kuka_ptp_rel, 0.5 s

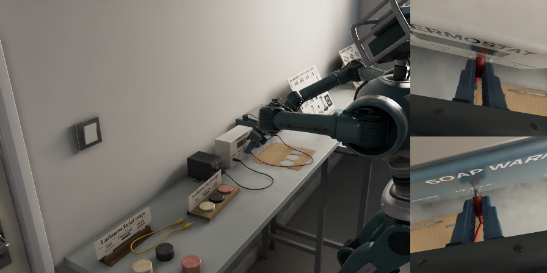R joints 95 48 -116 94 -115 48 -121, 587 -271 897, 50 0 -87, 1 -100 0, 11. L joints 87 2 -106 71 61 -65 80, 591 -35 897, 51 1 -86, 1 -100 0, 11. Torso joints 408. Base. Camera -179 1349 1604, 54 -75 -37, -82 -57 -4

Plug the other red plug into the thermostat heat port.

R: PTP_REL {A1 -0.18, A2 -0.61, A3 0.15, A4 -1.10, A5 0.60, A6 -0.19, A7 -0.63}
R: GRIP(0.4)
L: PTP_REL {A1 -0.03, A2 -0.02, A3 0.00, A4 -0.08, A5 0.02, A6 0.03, A7 -0.06}
L: GRIP(0.4)
